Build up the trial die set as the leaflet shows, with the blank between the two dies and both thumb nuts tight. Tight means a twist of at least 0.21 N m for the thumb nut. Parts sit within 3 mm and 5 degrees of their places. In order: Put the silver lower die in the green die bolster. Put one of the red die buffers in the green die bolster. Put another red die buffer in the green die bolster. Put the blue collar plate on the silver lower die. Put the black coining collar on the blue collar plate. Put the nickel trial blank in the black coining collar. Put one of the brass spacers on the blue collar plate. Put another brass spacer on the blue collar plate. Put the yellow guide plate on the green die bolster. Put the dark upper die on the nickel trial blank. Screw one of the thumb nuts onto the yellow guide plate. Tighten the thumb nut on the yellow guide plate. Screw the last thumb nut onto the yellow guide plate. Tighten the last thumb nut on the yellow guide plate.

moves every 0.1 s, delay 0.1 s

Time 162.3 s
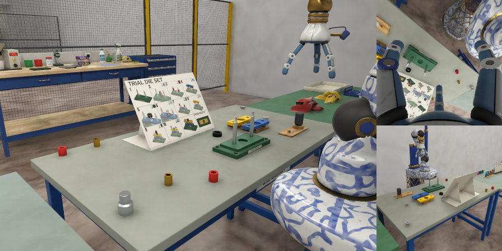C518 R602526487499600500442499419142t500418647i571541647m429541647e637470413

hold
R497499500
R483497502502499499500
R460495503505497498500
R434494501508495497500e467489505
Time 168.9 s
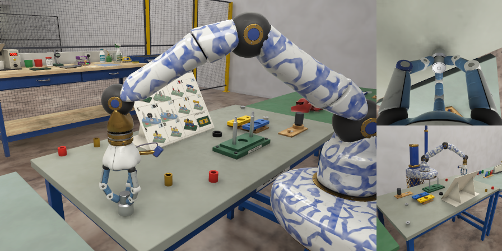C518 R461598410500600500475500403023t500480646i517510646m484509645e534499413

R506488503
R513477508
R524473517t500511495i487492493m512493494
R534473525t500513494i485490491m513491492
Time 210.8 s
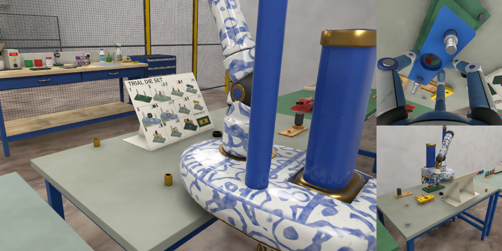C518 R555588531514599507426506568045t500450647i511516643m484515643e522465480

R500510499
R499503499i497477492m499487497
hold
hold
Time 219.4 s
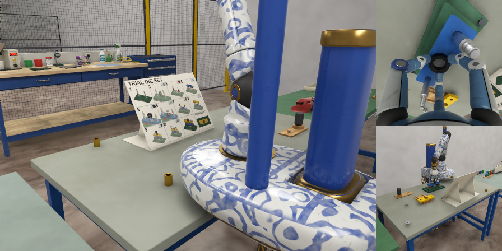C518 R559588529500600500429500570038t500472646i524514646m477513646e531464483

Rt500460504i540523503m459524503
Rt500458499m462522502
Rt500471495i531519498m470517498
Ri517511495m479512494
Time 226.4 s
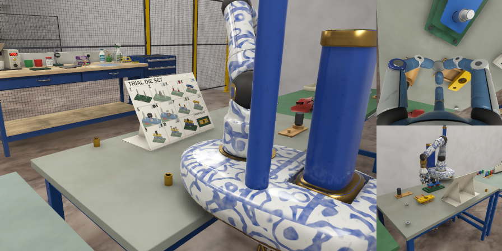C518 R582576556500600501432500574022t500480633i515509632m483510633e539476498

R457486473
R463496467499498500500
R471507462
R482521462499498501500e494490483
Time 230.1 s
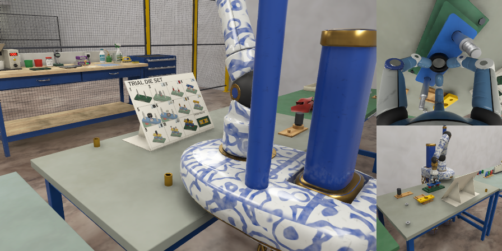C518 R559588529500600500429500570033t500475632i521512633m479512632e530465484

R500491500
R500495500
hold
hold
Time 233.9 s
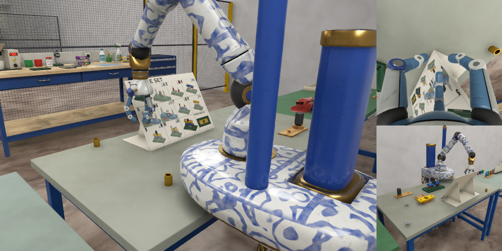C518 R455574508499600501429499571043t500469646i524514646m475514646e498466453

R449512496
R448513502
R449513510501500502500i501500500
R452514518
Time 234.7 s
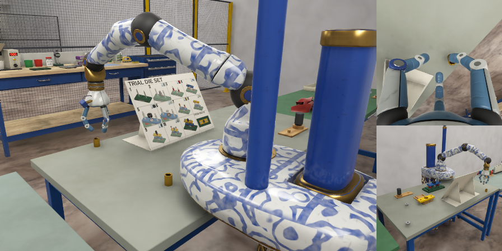C518 R413587518499600501429499570046t500469646i527515646m473516646e473496464

R485520527501500502500
R492514516
R497506508
R500501503
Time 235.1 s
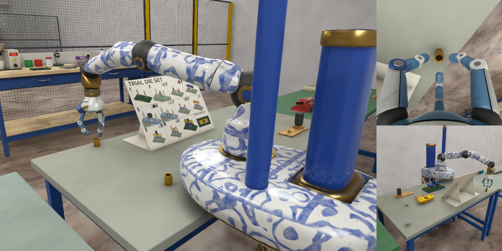C518 R407594527498600502429498570046t500469646i527515646m473516646e471515476

R501500501500500501500
hold
R500505500
R501514499
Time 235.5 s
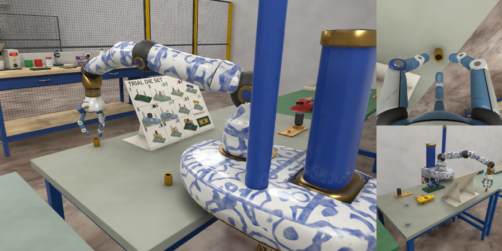C518 R407595527497600502429497570046t500469646i527515646m473516646e471515476

R501519499
R501518500
R500512500
R500506500
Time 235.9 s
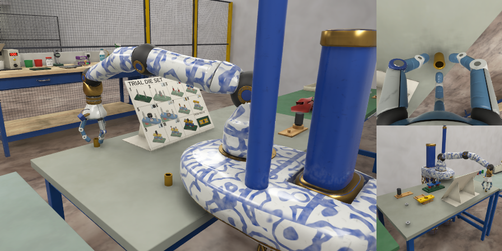C518 R408602527497600502429497570046t500469646i527515646m473516646e470518476

hold
hold
Rt500505500i495497500m504498500
Rt500511500i491495500m509495500
Rt500511500i490494500m509494500
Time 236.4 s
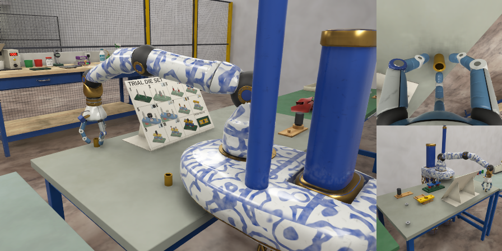C518 R407603527497600502429497570045t500469646i526515646m474516646e470518476

Rt500512500i490494500m510494500
Rt500501500i498499500m501499500
Rt500505498i493496497m506497497
Rt500507496i489493494m509495495
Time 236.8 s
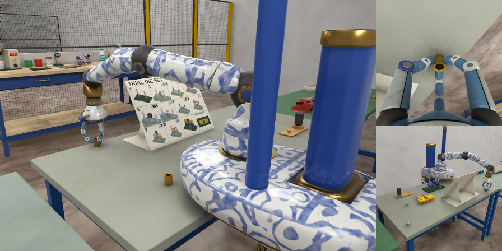C518 R407603527497600502429497570022t500481647i517510647m483510646e470518476

Rt500506497i492495495m507496496
Rt500506497i492495495m508496496
Rt500507497i491495495m508496496
hold
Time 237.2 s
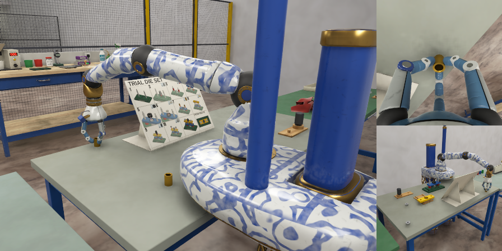C518 R407603527497600502429497570020t500482646i515509645m484509645e470519476

Ri492495496
hold
R501493499
R503482497
R511473491e502467484
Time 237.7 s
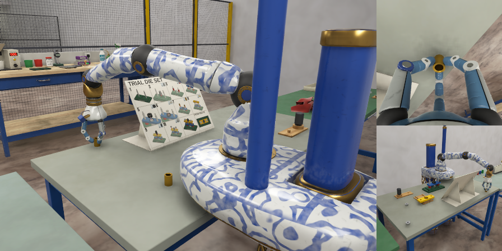C518 R408602527497600502429497570020t500482646i515509645m484509645e470517476

R523470482i491495496m509495496e505451473
R533471476t500509496i489494495m510494495
R539476474t500510495i488493493m512493494
R543480475i487492493
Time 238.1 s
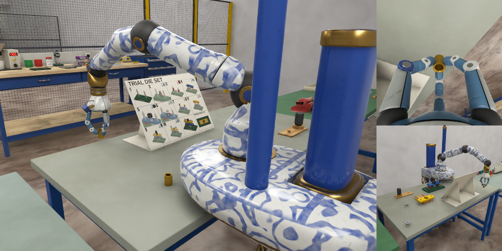C518 R418589519496600502429496570019t500482645i515509645m484509645e475492463

R545483477t500510495
R546484479
R547485481
R548486483
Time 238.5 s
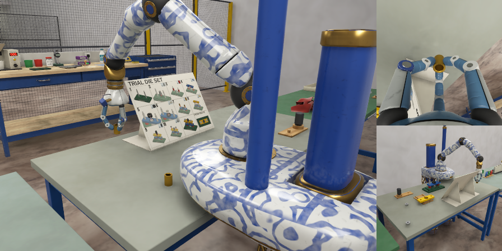C518 R436582510496600502429495571019t500483645i515509645m484509645e484478456

R549487485
R550488487
R550488490e532478490
R550488493
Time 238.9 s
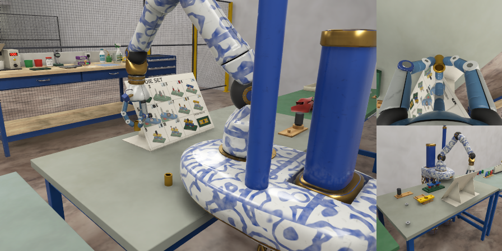C518 R457577503496600502429495571019t500483645i515509645m484509645e499464451

R551489494
R552490496
R552490499
R551489501
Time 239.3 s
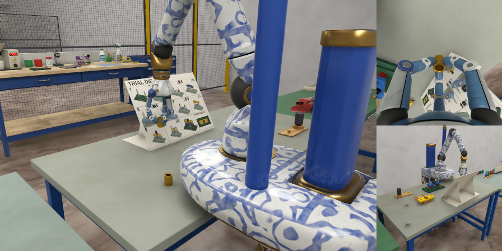C518 R479572500496600502429496571019t500483645i515509645m484509645e516456448

R551490504
R552490506
R552491508
R551491510
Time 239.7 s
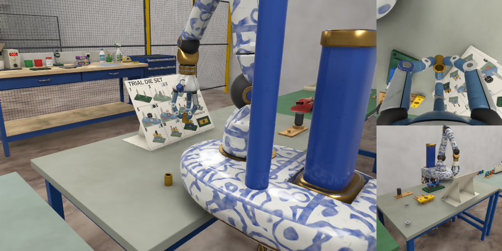C518 R502568501496600502429496571019t500483645i515509645m484509645e535451447

R551491513
R550492515
R549493517
R549494520i487493493m513493493
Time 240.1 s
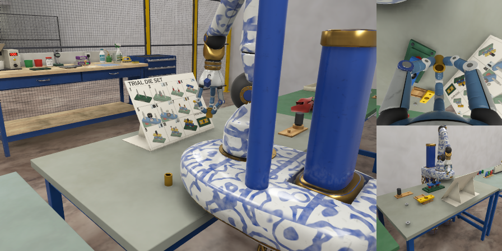C518 R524564506496600502429496571019t500483645i515509645m484509645e547451445

R548496522
R540499521
R529503518
R518504512e472504519
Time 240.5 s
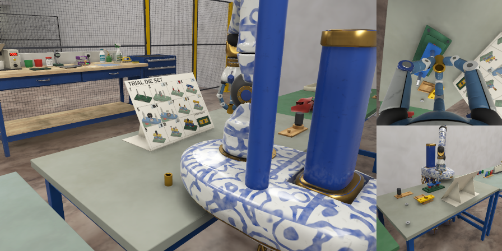C518 R544563515496600502429496571019t500483645i515509645m484509645e542451449

R508502506500500499500e484503510
R502500502e496501503
hold
hold
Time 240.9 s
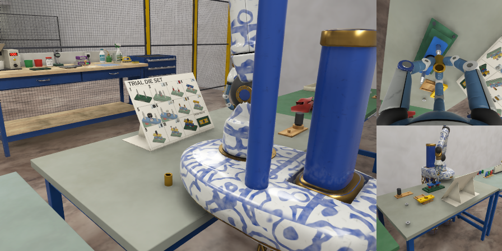C518 R548564518497600502429497571019t500483645i515509645m484509645e534452454

R499507499500500498500
R499515498500500497500
R500518500
R500518500
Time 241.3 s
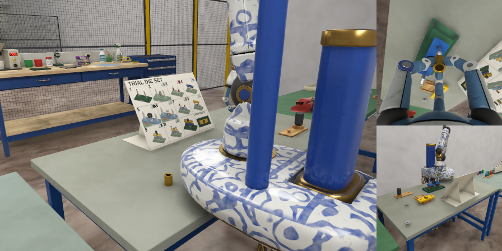C518 R548567517499600502429498571019t500483645i515509645m484509645e531453456

R500516500
R500515500
R500520499
R500525499
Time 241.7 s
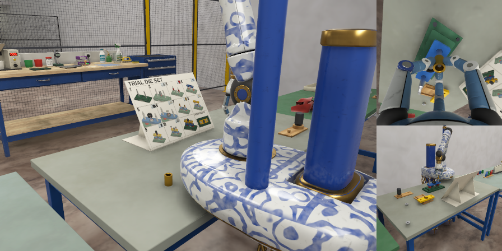C518 R548575518500600502429499571019t500483645i515509645m484509645e527456462

R500521500
R500514500
R500507500
hold
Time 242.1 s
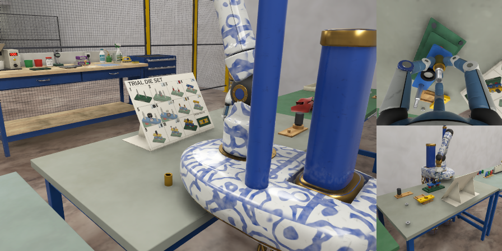C518 R548584518500600502429499571019t500483645i515509645m484509645e524459470

hold
Rt500507497i490495495m510494495
Rt500502499i497498499m504498499
Rt500499500i501500500m499500500
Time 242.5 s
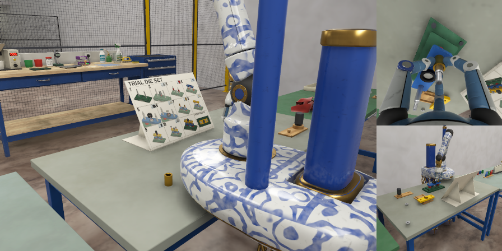C518 R548584518500600502429499571019t500483645i515509645m484509645e524459471

Rt500499500i501501500m499501500
Rt500498500i501501500m499501500
Rt500498500i502501500m498501500
Rt500494500i506503500m495503500
Rt500493500i507504500m494504500
Rt500494501m495503501
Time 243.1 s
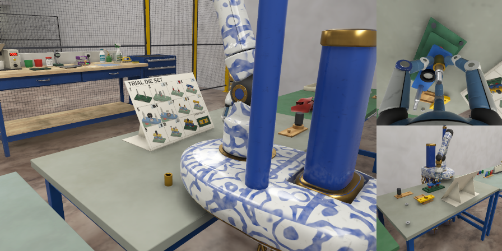C518 R548584518500600502429499571027t500479646i518510646m481511645e524459471

Rt500496501i504502501
Rm498501501
hold
hold
R500486500
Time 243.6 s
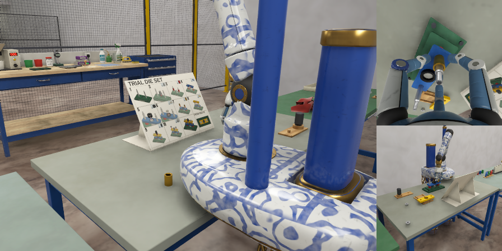C518 R548584518500600502429499571040t500472646i524514647m476514646e524459471

R500471500
R500458500e514486466
R500451500e523485461
R500458500e529489467
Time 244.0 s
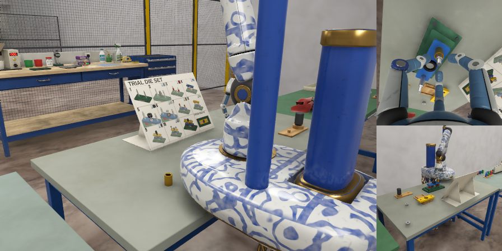C518 R548570518500600502429498571040t500472646i525514647m476514647e528455461

R501470500
R501484501
hold
hold
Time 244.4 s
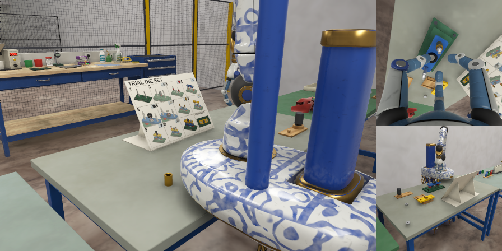C518 R548559518499600502429498571040t500472646i525514647m476514647e539451450

hold
hold
B499498500
B497493500
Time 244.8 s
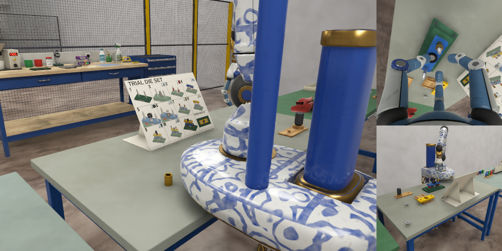C518 R548559518500600502429499571040t500472646i525514647m476514647e539451450

B496488500
B494484499
B491480499
B490476500
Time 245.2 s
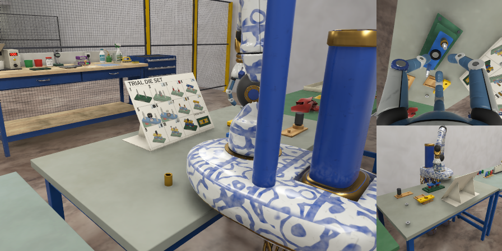C518 R554559520500600502429499571040t500472646i525514647m476514647e544451452

B489472500
B487467499
B485464499
B484462499
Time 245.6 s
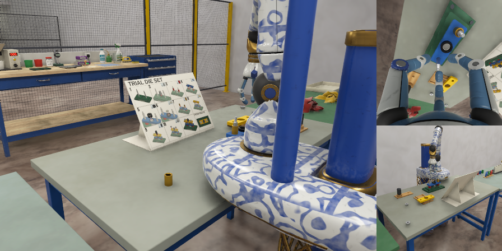C518 R570559527500600502429499571040t500472646i525514647m476514647e560451459

B484460499
B483458499
B482457499
B481456499
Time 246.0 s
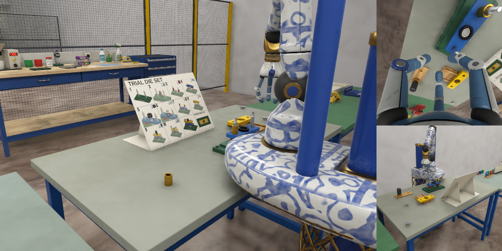C518 R585559534500600502430499571040t500472646i525514647m476514647e573451465

B481455499
B482455499
B483456499
B483458499
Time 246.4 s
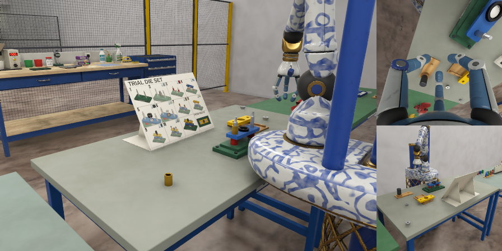C518 R606559542500600502430499571040t500472646i525514647m476514647e593451474

B483460499
B484462499
B485464499
B487467499
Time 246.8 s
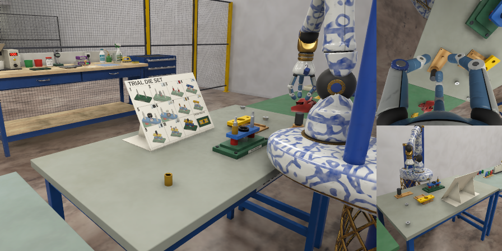C518 R623559550499600502430498571040t500472646i525514647m476514647e611451481

B488471499
B490475499
B492479500
B493484500
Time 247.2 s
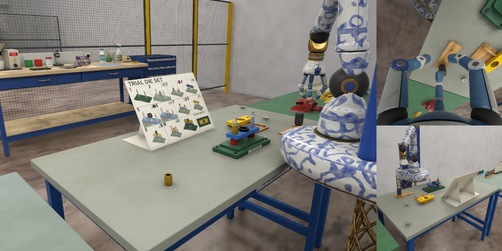C518 R637559556499600502430498572040t500472646i525514647m476514647e626451488

B495488500
R500499499 B497493500
hold
hold
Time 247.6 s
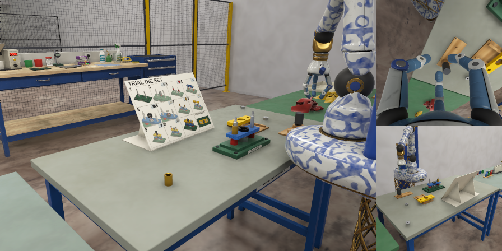C518 R640559557499600502430499572040t500472646i525514647m476514647e630451489

hold
hold
R490497493t500497500i502502500m497502500
R478496484
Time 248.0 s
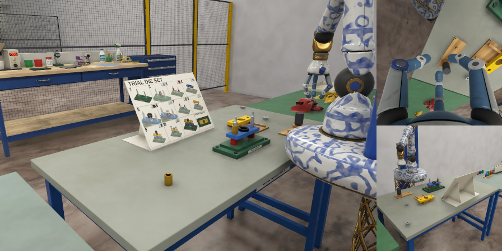C518 R639559557500600501430499572040t500472646i525514647m476514647e630451489

R468498476
R461502472
R456504470500500500500
R456505469
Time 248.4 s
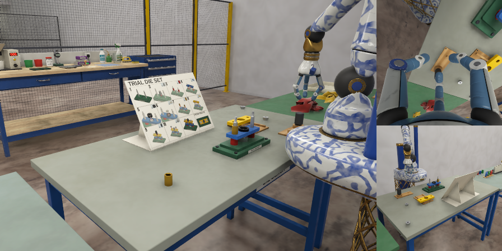C518 R624559546500600502430499572046t500469647i526516647m473516647e647451481

R456507468
R456507468
R456507468
R456508468
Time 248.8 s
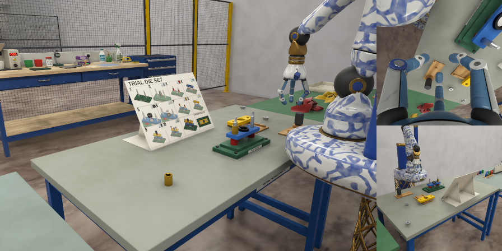C518 R605562532501600502430499572046t500469647i527516647m473516647e647451480

R456509468
R455508468
R455508468
R455509468499499501500
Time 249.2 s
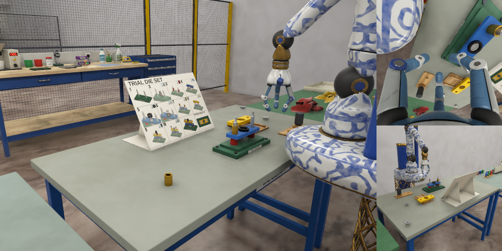C518 R585565518501600502430499572046t500469647i527516647m473516647e638450481

R456509468
R456509468
R455509469498500502500
R455509468
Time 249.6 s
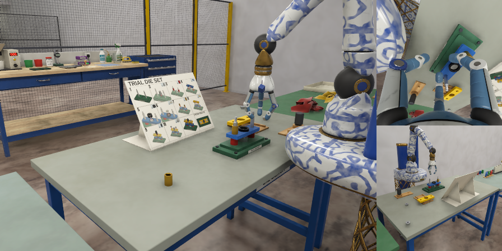C518 R566569504501600502430499571046t500469647i527516647m473516647e623451481

R456510468
R456510469e462511488
R455510469
R455510468
